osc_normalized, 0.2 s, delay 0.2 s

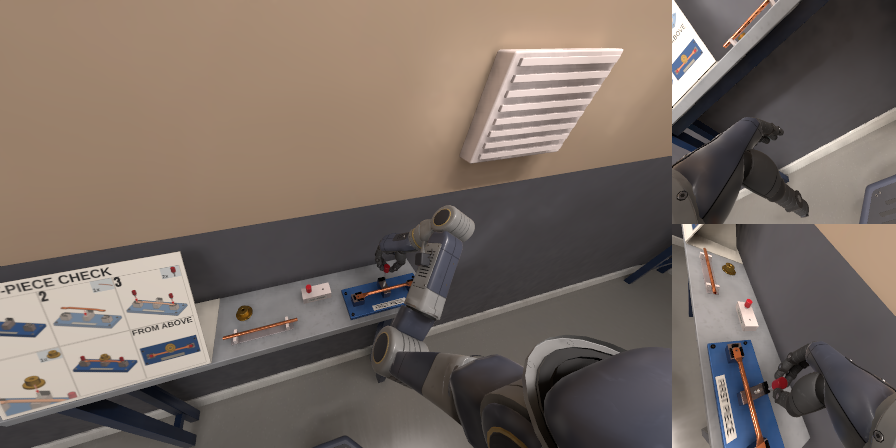R 488 -284 996, 0 0 -100, 74 68 0, 9, tips 16 35 123, 24 60 125, 6 57 125, -10 43 56, -22 41 51. L 169 172 698, 23 0 -97, -97 -8 -23, 96, tips 15 12 123, 21 -106 124, 4 -106 125, -13 -107 122, -28 -104 102. Base. Head -15 40. Camera 114 -23 1526, 74 -20 -64, -26 -97 0

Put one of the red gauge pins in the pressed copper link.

[-0.074, -0.229, -0.063, -0.002, 0.000, 0.120, 1.00, 0.000, 0.000, 0.000, 0.000, 0.000, 0.000, 0.000, 0.000, 0.000, 0.000, 0.000, 0.000, 0.000, 0.000, 0.000, 0.000, 0.000, 0.000, 0.000, 0.000, 0.000, -1.00, 0.000, 0.000, 0.000, 0.000, 0.000, 0.000, 0.000, 0.000, 0.000, 0.000, 0.000, 0.000, 0.000, 0.000, 0.000, 0.000, 0.000, 0.000, 0.000, 0.000]
